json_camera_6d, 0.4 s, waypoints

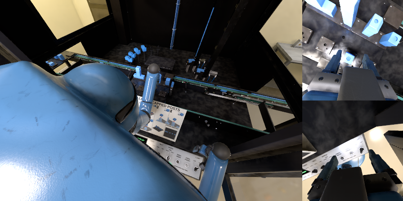R 334 357 659, 5 54 84, 81 47 -35, 94. L 20 -152 870, 2 22 98, 100 2 -2, 64. Base. Head 51 53. Camera 854, 0 -60 -80
{"right": {"position": [0.334, 0.357, 0.659], "rotation": [0.581, -0.698, 0.419, 0.812, 0.467, -0.349], "gripper": 0.094}, "left": {"position": [0.020, -0.152, 0.870], "rotation": [0.027, -0.975, 0.219, 1.000, 0.023, -0.022], "gripper": 0.064}, "base": [0.000, 0.000, 0.000], "head": [0.884, 0.923]}

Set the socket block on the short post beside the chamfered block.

{"right": {"position": [0.334, 0.357, 0.659], "rotation": [0.581, -0.698, 0.419, 0.813, 0.467, -0.349], "gripper": 0.094}, "left": {"position": [0.004, -0.120, 0.868], "rotation": [0.304, -0.937, 0.173, 0.942, 0.268, -0.201], "gripper": 0.064}, "base": [0.000, 0.000, 0.000], "head": [0.884, 0.923]}
